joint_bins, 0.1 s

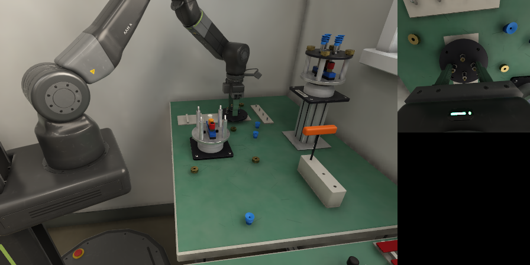R joints -15 58 71 0 52 36, 647 91 856, 0 -1 -100, -35 -94 1, 57. Torso joints 490. Base. Camera 119 -612 1259, 40 76 -51, 88 -47 -1

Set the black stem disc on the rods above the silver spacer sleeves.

128 127 128 128 129 128 110 128 128 128 128
